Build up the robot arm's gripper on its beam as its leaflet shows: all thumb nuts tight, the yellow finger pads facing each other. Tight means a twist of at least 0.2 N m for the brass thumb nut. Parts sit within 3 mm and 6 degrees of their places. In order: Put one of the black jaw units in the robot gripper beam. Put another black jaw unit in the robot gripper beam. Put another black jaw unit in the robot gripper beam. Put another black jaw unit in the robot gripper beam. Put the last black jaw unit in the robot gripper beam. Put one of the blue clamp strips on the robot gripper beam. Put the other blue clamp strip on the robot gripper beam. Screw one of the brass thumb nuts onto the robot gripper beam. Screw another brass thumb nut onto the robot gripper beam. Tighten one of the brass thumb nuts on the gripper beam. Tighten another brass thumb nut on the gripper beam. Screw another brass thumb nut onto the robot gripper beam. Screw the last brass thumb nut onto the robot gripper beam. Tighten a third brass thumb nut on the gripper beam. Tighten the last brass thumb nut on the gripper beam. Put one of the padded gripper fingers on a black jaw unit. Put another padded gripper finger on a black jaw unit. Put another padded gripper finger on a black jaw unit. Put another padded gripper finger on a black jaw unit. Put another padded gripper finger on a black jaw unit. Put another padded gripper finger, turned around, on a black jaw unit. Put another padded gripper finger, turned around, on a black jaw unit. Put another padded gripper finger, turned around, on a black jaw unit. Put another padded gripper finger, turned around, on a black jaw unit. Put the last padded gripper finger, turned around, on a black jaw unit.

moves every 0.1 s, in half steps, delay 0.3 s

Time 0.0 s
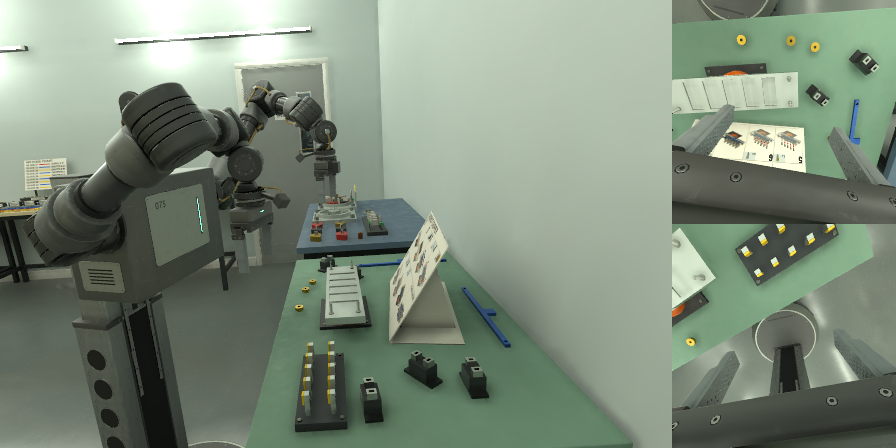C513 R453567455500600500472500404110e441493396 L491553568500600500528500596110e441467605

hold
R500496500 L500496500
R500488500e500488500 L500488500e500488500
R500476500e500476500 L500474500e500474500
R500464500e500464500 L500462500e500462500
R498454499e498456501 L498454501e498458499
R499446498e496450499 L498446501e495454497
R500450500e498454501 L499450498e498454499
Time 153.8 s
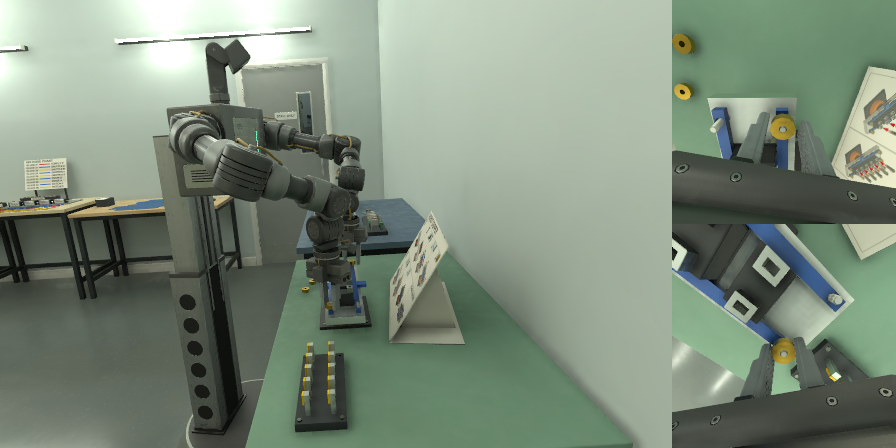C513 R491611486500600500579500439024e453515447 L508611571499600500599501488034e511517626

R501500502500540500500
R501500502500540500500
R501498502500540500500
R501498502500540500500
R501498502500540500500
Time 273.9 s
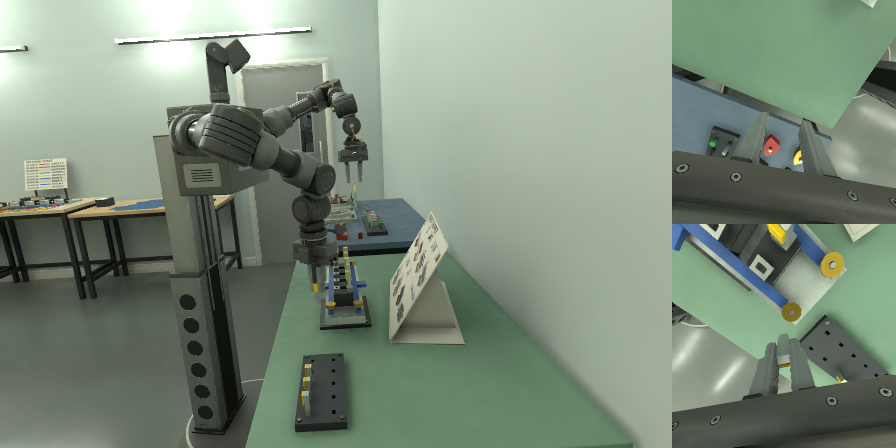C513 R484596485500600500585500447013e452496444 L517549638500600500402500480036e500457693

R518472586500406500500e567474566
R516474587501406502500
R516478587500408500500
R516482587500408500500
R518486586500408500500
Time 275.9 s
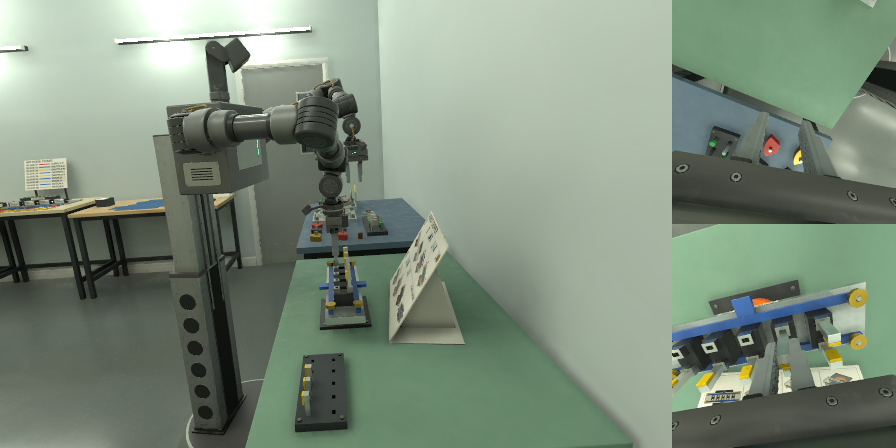C513 R496592543500600500499500600013e490493490 L517549638500600500402500480036e500457692

R498506501498502501500
R500508500
R500510500
R500512500
R498510501
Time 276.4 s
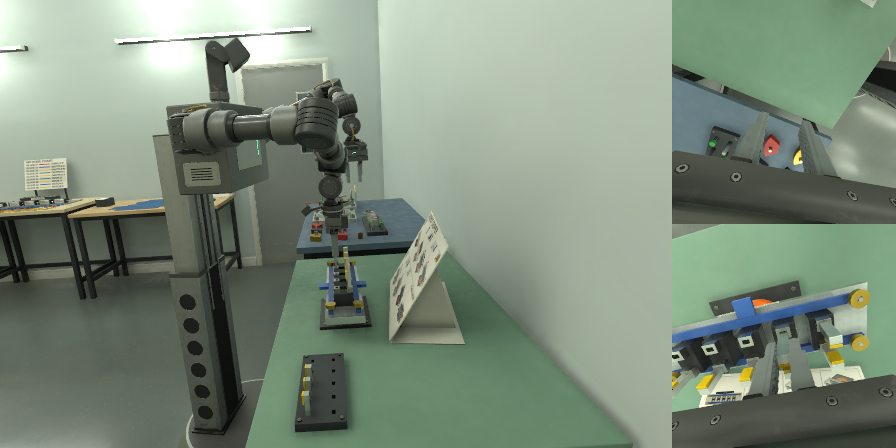C513 R495593543500600500500500600013e490493491 L517549638500600500402500480036e500457692

R500510500
R500510500
R500510500
R500510500
hold
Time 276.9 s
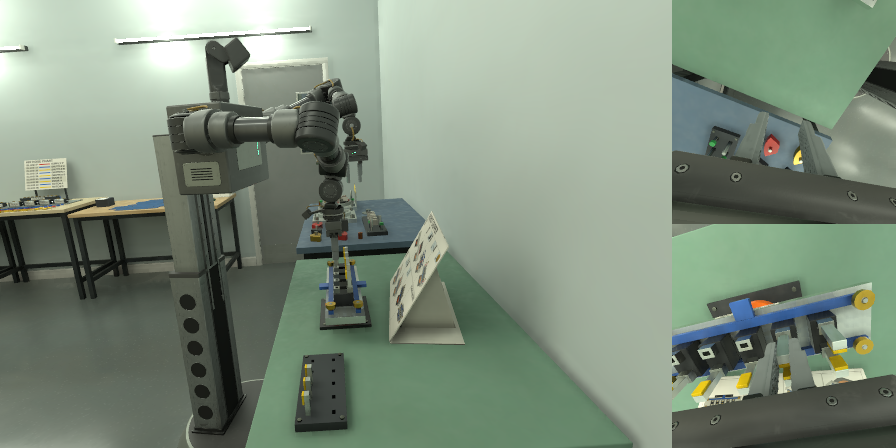C513 R495596543500600499500501600013e490495491 L517549638500600500402500480036e500457692

R500504500
hold
hold
R500500500
hold
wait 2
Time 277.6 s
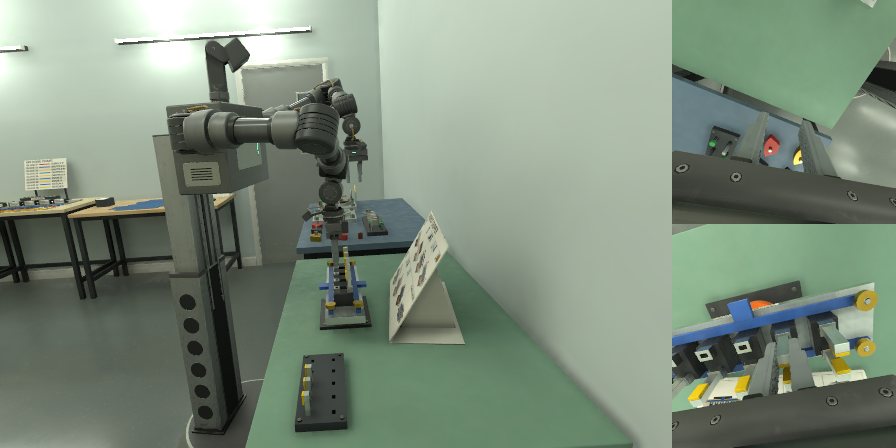C513 R495597543500600499500501600013e490497491 L517549638500600500402500480036e500457692

R500500500500500500514
R500500500500500500513
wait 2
R500500500
hold
R500494500
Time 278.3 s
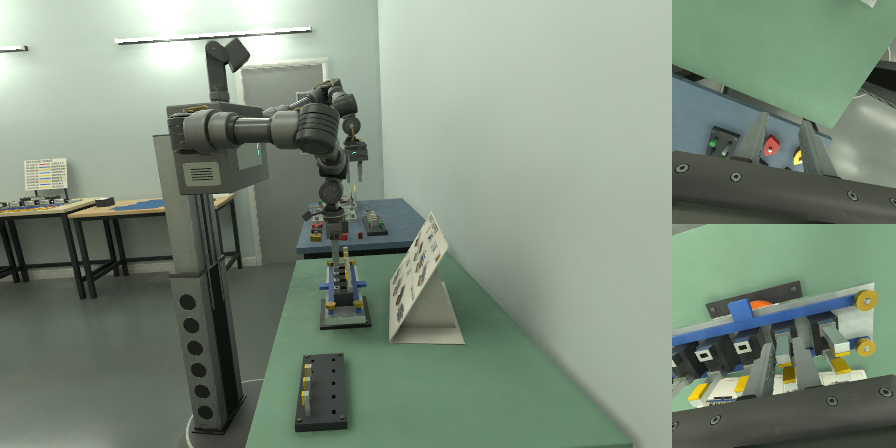C513 R495597543500600499500501600026e490497492 L517549638500600500402500480036e500457692

R500476500
R499450496500502500500
R496414487500510500500
R493396469500526500500
R489404441500550500500
R486430413500572500500e449444415
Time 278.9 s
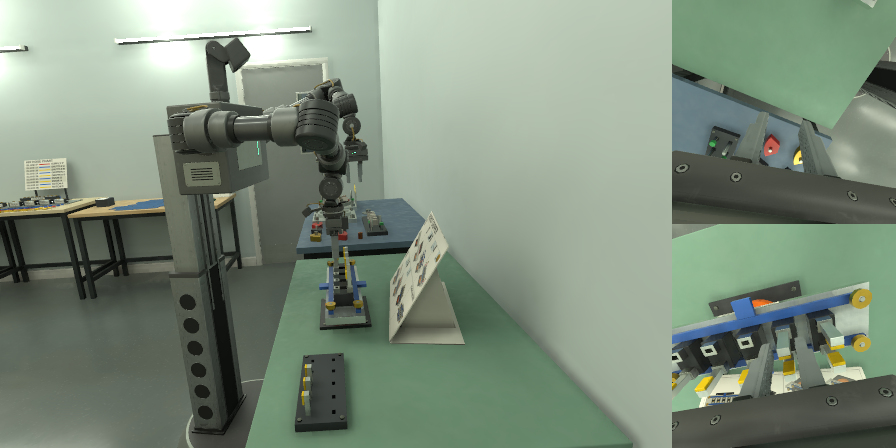C513 R495592543500600499500501600026e490493491 L517549638500600500402500480036e500457692

R484458390500590500500e436466398
R483484380501598502500e426488392
R481504381501600502500
R481518383500600500500
R481528381498602501500
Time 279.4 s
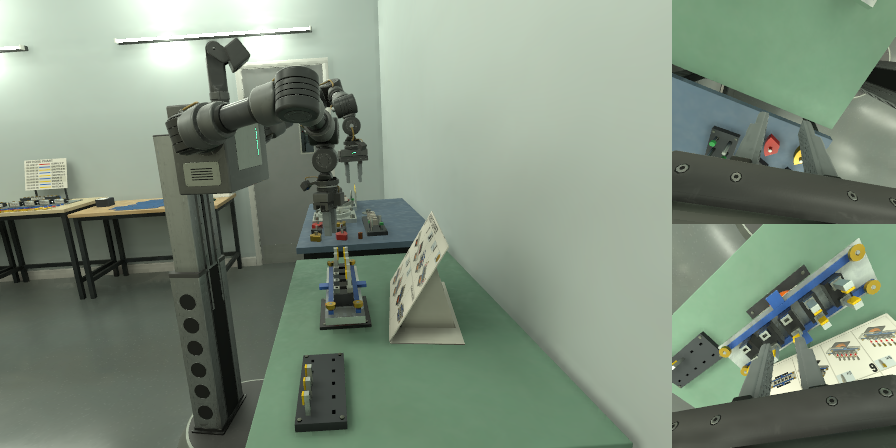C513 R493572526501600500548500588026e479477472 L517549638500600500402500480036e500457693

R481536381498600501500
R481542383500600500500e415530433
R481550383500600500500
R483556380498600501500
R481560381498600501500
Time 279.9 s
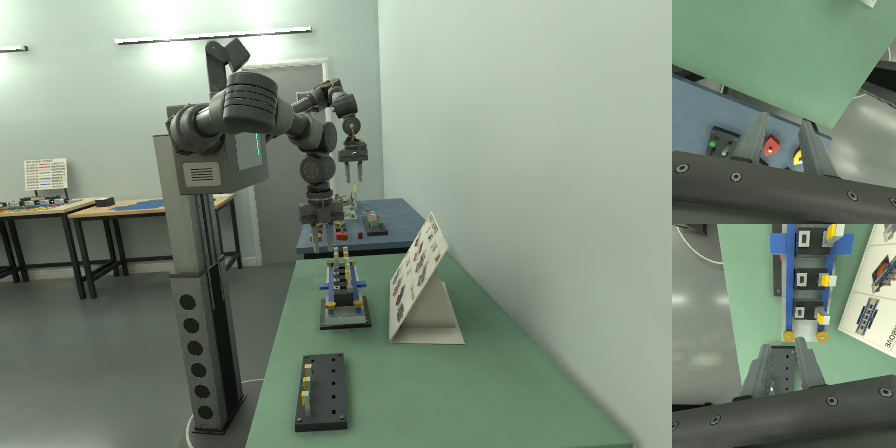C513 R488576495500600500599500515026e458483448 L517549638500600500402500480036e500457693

R481566383498600499500
R482572385499598498500e445536476
R483578388499594498500e463534486
R487584396500588500500
R487592408498578501500
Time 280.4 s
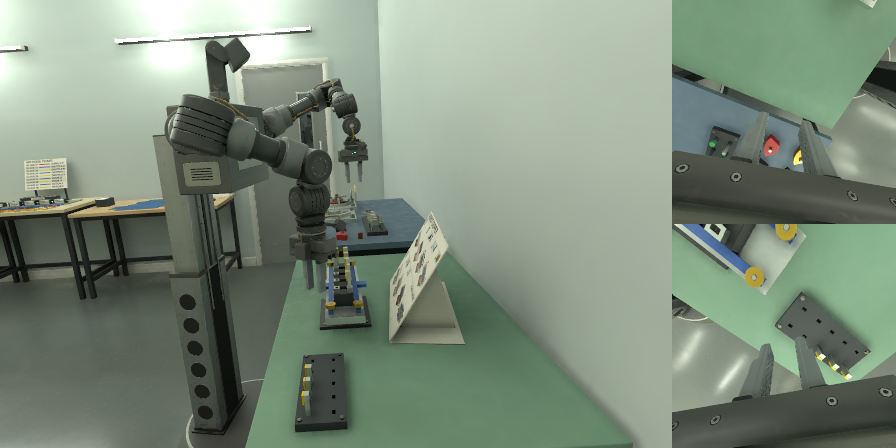C513 R483591464499600500572501431026e438493436 L517549638500600500402500480036e500457693

R493594429498560499500
R495584462499534498500
R500568485499512498500
R502550499499502498500
R503534503
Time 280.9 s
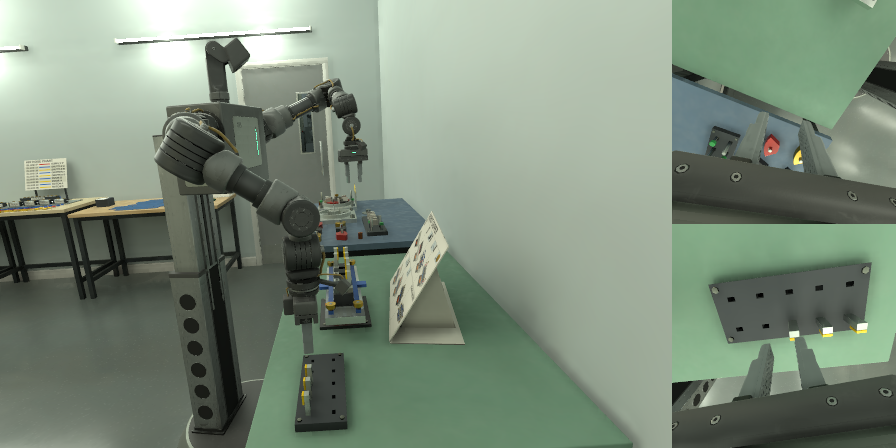C513 R479614438499600500507500400026e433504435 L517549638500600500402500480036e500457693

hold
R501504502
hold
hold
R501500502500500500474
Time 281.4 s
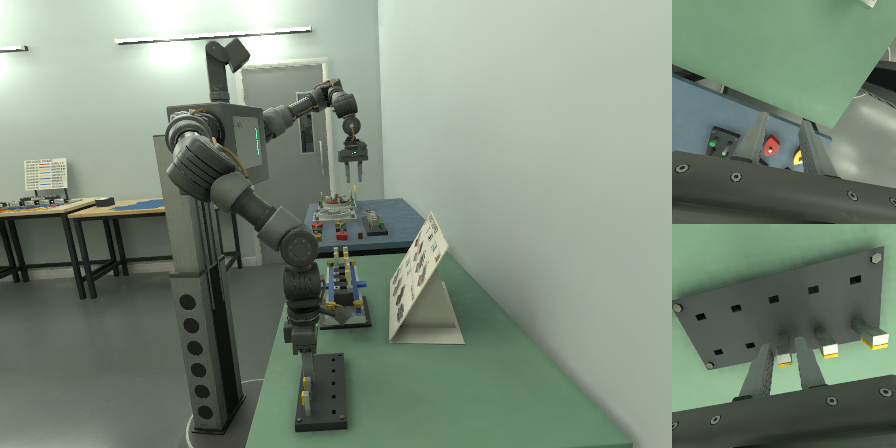C513 R479626436500600500501500400026e436512437 L517549638500600500402500480036e500457693

hold
hold
hold
hold
hold
R500492500
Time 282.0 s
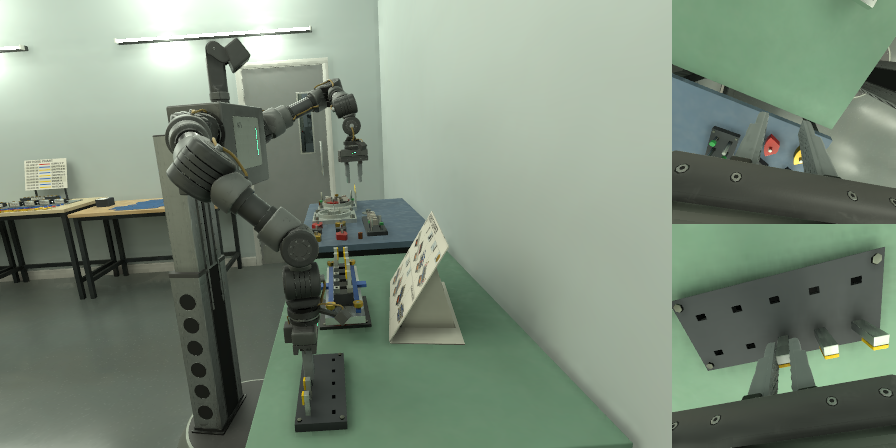C513 R479626436500600500501500400013e436512437 L517549638500600500402500480036e500457693

R500474500
R503450510500490500500e491466490
R505428532500470500500e490454488
R508418556500446500500e495450491
R513422582501422502500e510454499
R517432597501406502500
